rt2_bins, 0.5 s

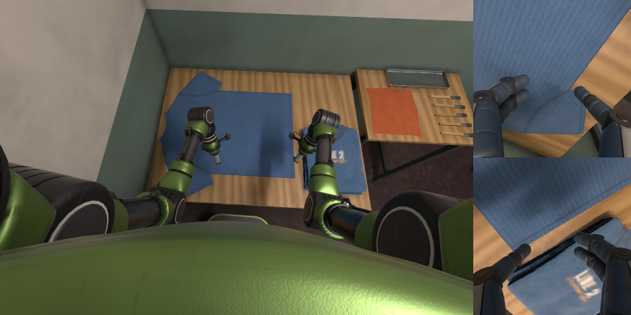R 476 -253 114, 18 3 -98, 91 -39 15, 60, tips 0 -39 145, 12 38 147, -12 38 147. L 436 128 119, 7 -1 -100, -90 -43 -6, 62, tips 0 40 146, 12 -39 147, -12 -39 147. Base. Camera 89 3 1024, 35 3 -94, 7 -100 0

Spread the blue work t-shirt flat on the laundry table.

0 115 135 137 141 106 73 152 128 132 128 128 123 129 128 123 129 98 155 138 123 121 189 172 128 122 128 128 132 128 128 132 128 128 128 128
